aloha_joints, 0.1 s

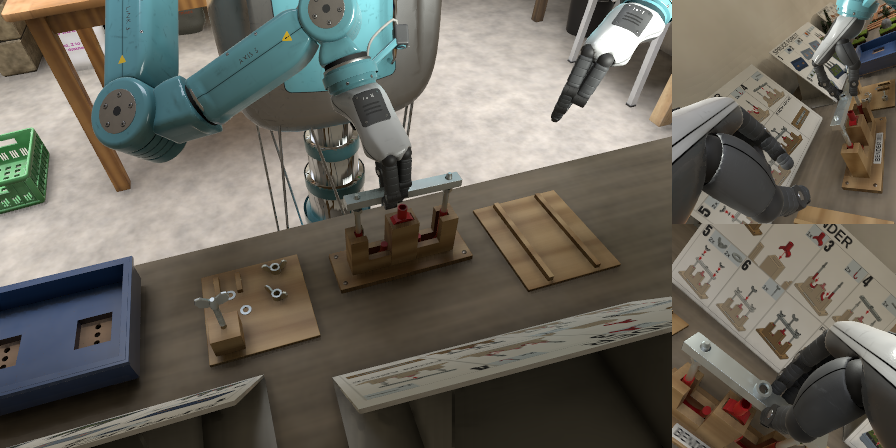R joints 55 17 -65 121 21 -103 72, 427 -7 151, 2 11 -99, 100 7 3, 12, tips 14 32 125, 19 59 126, 3 59 125. L joints 54 83 -57 122 113 -36 -22, 402 235 207, 1 -37 -93, -66 69 -29, 11, tips 15 -29 124, 15 -65 125, 6 -44 74. Torso joints 359. Base. Camera 856 -161 565, -68 12 -72, 24 97 -6
[0.943, 1.456, -1.003, 2.137, 1.976, -0.634, -0.390, 0.11, 0.015, -0.029, 0.124, 0.015, -0.065, 0.125, 0.006, -0.044, 0.074, 0.963, 0.296, -1.132, 2.111, 0.370, -1.791, 1.262, 0.12, 0.014, 0.032, 0.125, 0.019, 0.059, 0.126, 0.003, 0.059, 0.125, 0.359, 0.000, 0.000, 0.000]

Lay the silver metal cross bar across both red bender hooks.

[0.942, 1.457, -1.003, 2.138, 1.976, -0.633, -0.391, 0.11, 0.016, -0.029, 0.124, 0.015, -0.065, 0.125, 0.006, -0.044, 0.074, 0.955, 0.300, -1.138, 2.107, 0.361, -1.778, 1.263, 0.00, 0.018, 0.065, 0.110, 0.020, 0.035, 0.115, 0.004, 0.049, 0.120, 0.359, 0.000, 0.000, 0.000]
